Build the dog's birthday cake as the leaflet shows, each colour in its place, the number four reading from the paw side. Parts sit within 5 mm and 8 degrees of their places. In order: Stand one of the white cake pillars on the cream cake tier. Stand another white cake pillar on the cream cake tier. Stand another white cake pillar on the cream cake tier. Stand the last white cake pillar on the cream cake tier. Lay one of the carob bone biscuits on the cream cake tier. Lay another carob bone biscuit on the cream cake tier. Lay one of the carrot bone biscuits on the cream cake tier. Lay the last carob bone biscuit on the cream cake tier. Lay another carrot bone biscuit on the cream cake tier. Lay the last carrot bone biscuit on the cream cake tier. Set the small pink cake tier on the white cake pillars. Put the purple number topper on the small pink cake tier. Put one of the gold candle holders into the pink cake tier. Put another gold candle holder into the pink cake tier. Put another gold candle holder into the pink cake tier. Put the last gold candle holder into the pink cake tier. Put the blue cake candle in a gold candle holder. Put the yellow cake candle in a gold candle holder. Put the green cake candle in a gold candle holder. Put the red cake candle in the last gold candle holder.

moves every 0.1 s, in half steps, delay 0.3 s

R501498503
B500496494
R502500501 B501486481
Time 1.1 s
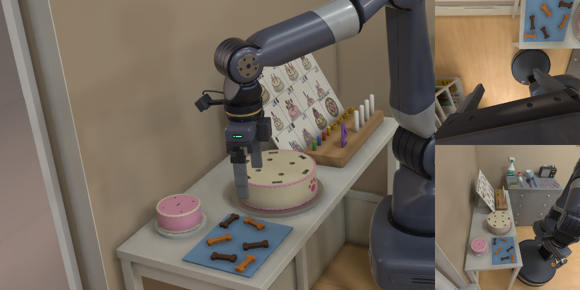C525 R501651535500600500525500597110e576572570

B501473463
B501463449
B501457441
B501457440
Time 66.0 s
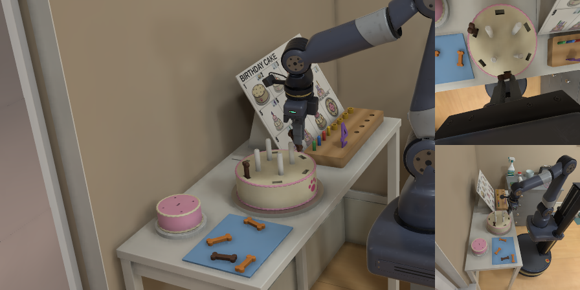C525 R533684645496599514538489592012e606589608

R500516500498502499500
hold
hold
R500500500
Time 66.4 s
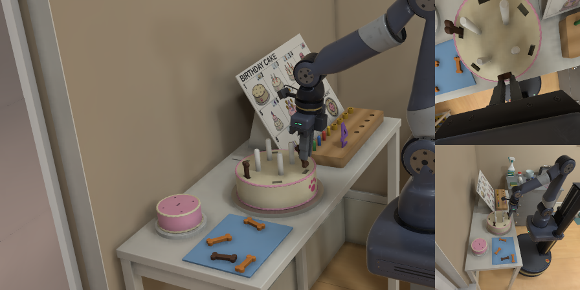C525 R536695645489599507551500586012e604589609

hold
hold
hold
hold
hold
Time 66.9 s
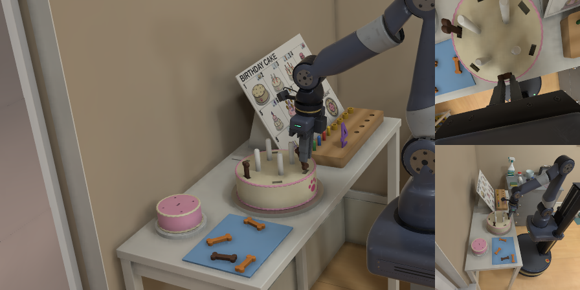C525 R536696645490599506551500586012e603589610

hold
hold
R500500500
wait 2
R500504500499500502500
R498508499
R497508501
R499506502
R499506502500502500500
R499504502501502503500
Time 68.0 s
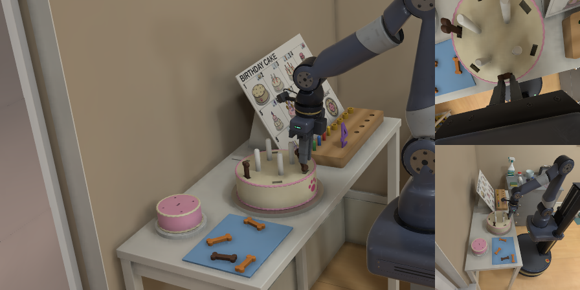C525 R535697645489599506551500586012e602589610

R500504500507500513500
R505508498513500522500
R509510496515500528500
R507510495515500528500
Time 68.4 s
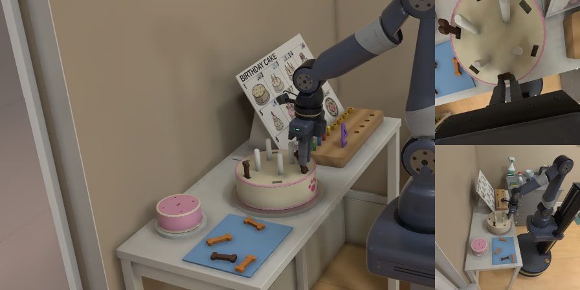C525 R535698645488599507552500586013e601589611

R506512496515500523500
R505512498511500519500
R504510500507500513500
R504506500504500506500
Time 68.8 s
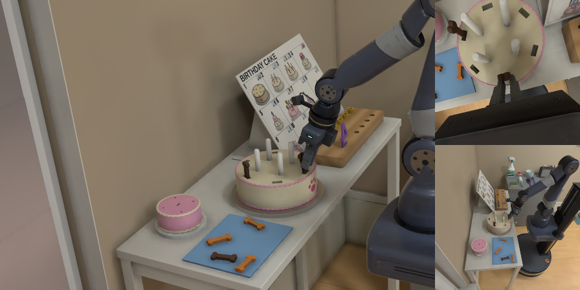C525 R536701644468593518551501586013e610589606

hold
hold
R500500500500500500500
hold
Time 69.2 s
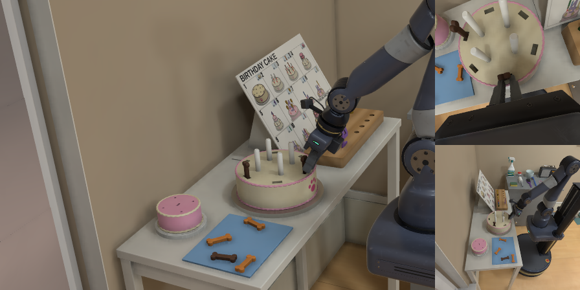C525 R537702644461589523551501586013e613589605

hold
R499500502500500500509
hold
hold
R502500501
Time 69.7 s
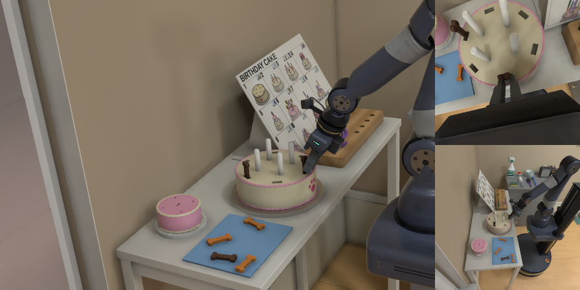C525 R537702644461589523551501586012e613589605

hold
hold
hold
hold
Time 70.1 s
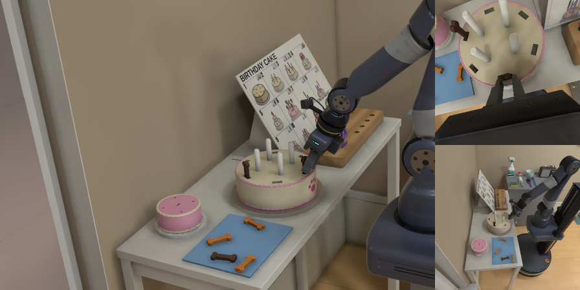C525 R537702644461589523551501586021e612589605

R509480496
R516460490
R513450484500502500500
R499452479500506500500
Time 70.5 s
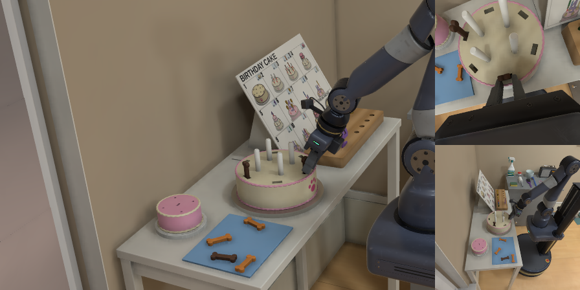C525 R537703644461589523551501586021e612589605

R474462467500508500500
R450478457500510500500
R432498452500514500500
R421516449500516500500
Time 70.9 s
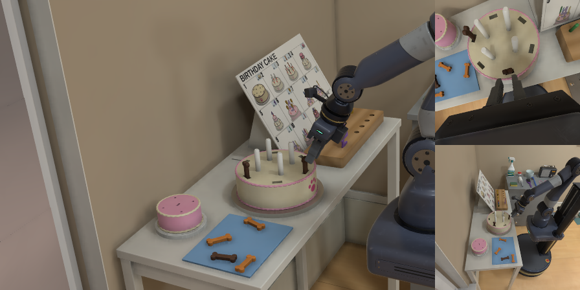C525 R539693641461589524553500585021e625592601

R418532450500516500500
R417540451499516502500
R423550457499516502500
R429558459499516502500
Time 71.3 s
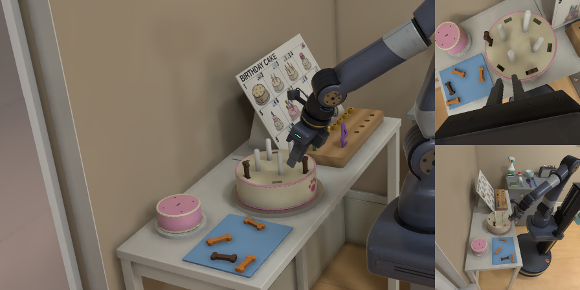C525 R525692631464589528561499579021e614589608

R438568467499516502500
R452570476501512503500
R471558487499508502500
R487542495499504502500
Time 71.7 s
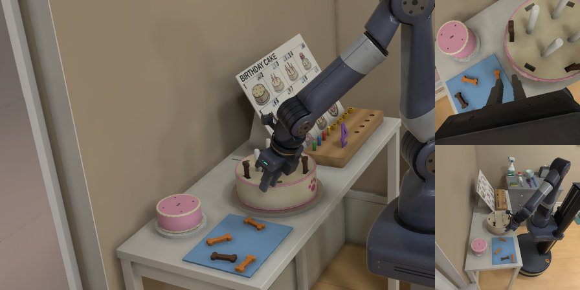C525 R508702621468589533571499571021e587591607

R498526499499502502500
R502514501
hold
hold
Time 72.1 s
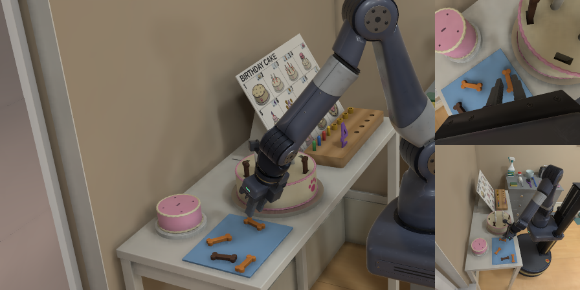C525 R500715617469588536575500566021e569596604

hold
R502500501
hold
hold
hold
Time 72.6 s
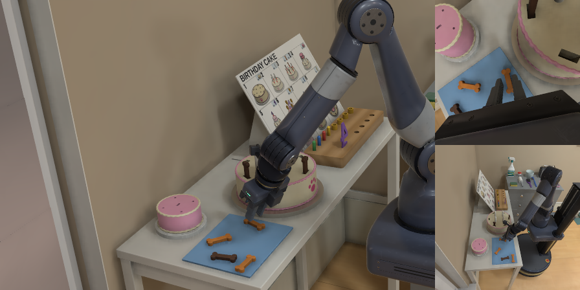C525 R500717617469588535576500565021e568597604

R502498501
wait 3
R502510501
R501520498
R501520498
R502512501
R502506501
R502504501500502500490
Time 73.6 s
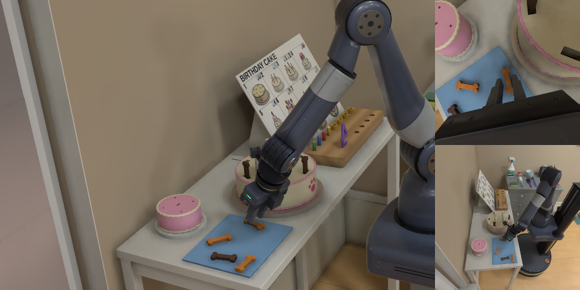C525 R500719617469588535576500565021e566598603

R502504501
hold
hold
hold
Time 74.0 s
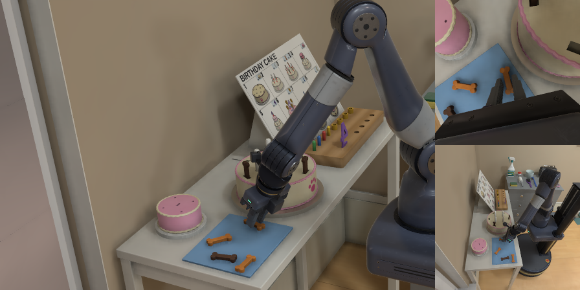C525 R500721617469588536576500565018e564599603

hold
R502484501502494496500
R502468501506488492500
R504462504513476487500
R506464505520464479500
R507468508522458475500
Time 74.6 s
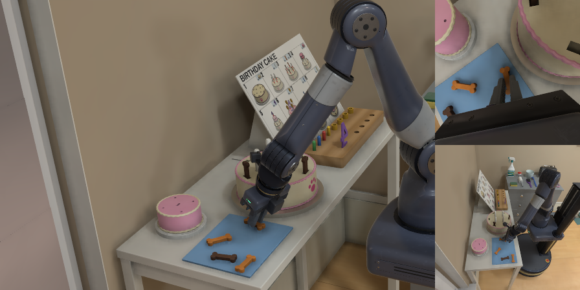C525 R500720617470588536575499566012e564598603

R509470509521456472500
R510472512522456471500
R508474511522456471500
R510476512520456470500
